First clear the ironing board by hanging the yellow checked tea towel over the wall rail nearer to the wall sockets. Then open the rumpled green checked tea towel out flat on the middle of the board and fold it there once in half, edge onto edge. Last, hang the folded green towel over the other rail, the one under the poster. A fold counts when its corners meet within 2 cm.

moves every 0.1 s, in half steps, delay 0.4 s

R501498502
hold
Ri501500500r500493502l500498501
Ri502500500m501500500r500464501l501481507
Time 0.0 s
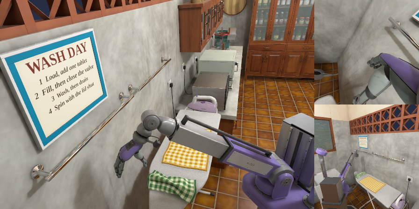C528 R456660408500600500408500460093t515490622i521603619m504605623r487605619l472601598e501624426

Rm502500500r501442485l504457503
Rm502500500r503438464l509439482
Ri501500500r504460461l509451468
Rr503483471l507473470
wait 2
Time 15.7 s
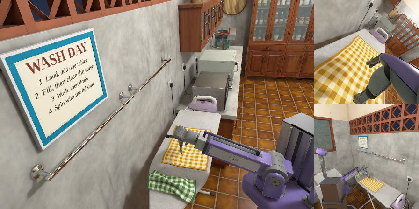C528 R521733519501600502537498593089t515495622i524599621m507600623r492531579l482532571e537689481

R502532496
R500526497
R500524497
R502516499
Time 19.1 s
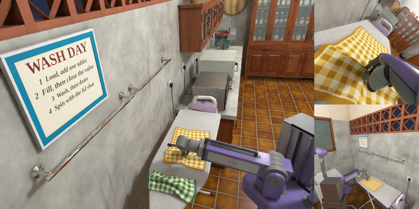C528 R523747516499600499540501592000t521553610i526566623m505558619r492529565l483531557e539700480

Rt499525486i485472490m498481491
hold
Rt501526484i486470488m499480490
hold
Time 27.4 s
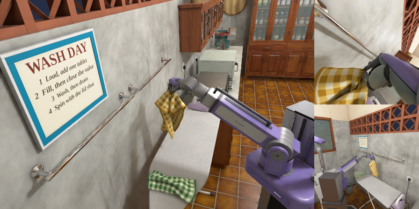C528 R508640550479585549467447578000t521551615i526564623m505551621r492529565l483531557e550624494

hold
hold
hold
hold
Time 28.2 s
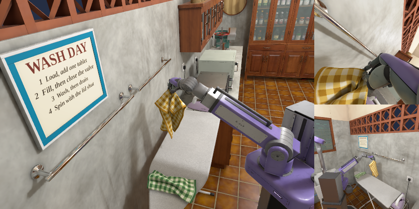C528 R508640550479585549467447578000t521551615i526564623m505551621r492529565l483531557e550624494

hold
hold
hold
hold
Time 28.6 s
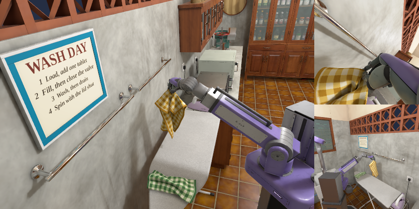C528 R508640550479585549467447578000t521551615i526564623m505551621r492529565l483531557e550624494

hold
hold
hold
hold
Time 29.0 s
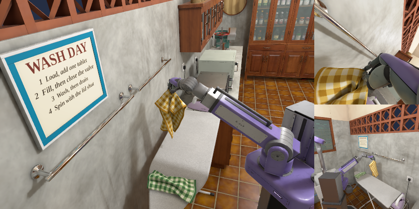C528 R508640550479585549467447578000t521551615i526564623m505551621r492529565l483531557e550624494

R500476503503496503500
R498452507506492508500
R497424513513488513500
R496406517517484514500
R495394519518482516500
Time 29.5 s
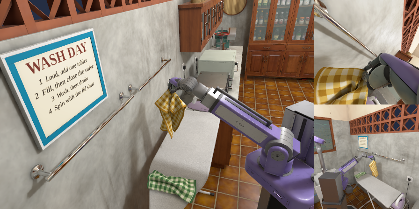C528 R507639550478584549466446577000t521551615i526564623m505551621r492529565l483531557e550623494

R494390521518480516500
R495390522520480517500
R495390522520480517500
R494388521520480517500
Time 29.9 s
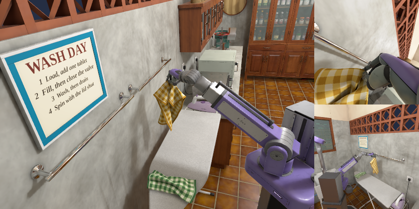C528 R506620554465577554464436568000t521551615i526564623m505551620r492529565l483531557e554613497

R492388522520482517500
R494388524521482519500
R494390524521480519500
R495390522520480517500
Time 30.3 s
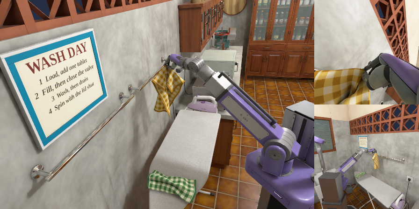C528 R504597559450565557463424553000t521551615i526564623m505551620r492529565l483531557e558601504

R492392522520480517500m499484489
R492392522518480519500
R489392525518482519500
R481398527520484520500
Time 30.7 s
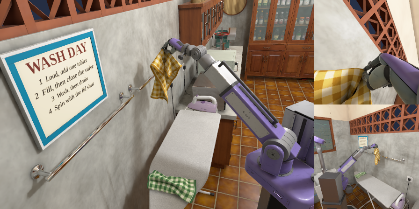C528 R502574564435550557466414537000t521551615i526564623m505550620r492529565l483531557e560589513

R465404527521484522500
R446416532519488523500
R430432535516492523500
R417448535516496523500
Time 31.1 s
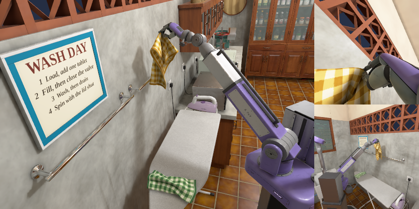C528 R499551569423534554473406522000t522551615i526564623m505550620r492529565l483531557e559577524

R410460533515498521500
R411480530511500519500
R419506528507500515500
R448544515501500504500
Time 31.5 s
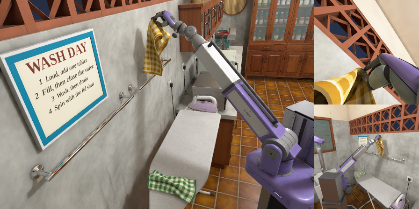C528 R486536576416516552487401508000t522551615i526565623m505549620r492529565l483531557e547571536

R480574504496500493500
R499590496491500486500
R502592496491500484500
R500592497490500482500
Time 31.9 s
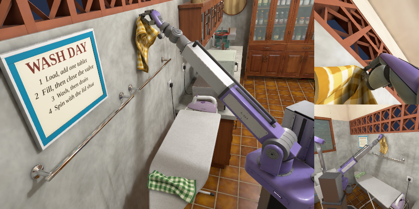C528 R471536582415506552496400503000t522551615i526565623m505549620r492529565l483531557e531575543

R500592497490500482500
R503590497487500482500
R507586496486500480500
R512584495486500478500
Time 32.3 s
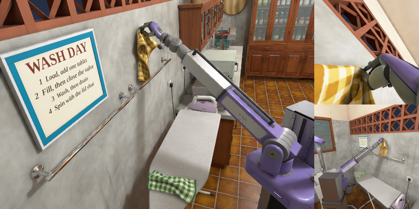C528 R470556582416517552485402509000t522551615i526564623m505549620r492529565l483531557e533587541

R515578493487500475500
R515568493486500478500
R513554494489500481500
R509532495493500488500
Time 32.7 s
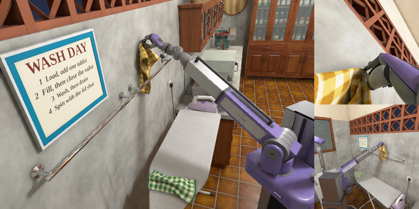C528 R471575581419533549473406518000t522551615i526564623m505549620r492529565l483531557e537597539

hold
hold
hold
hold
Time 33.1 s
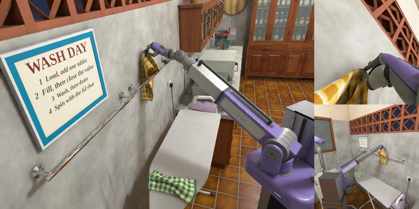C528 R474587580425546547461411525000t522551615i526564623m505549620r492529565l483531557e540601537

hold
R500496494
hold
R500496494
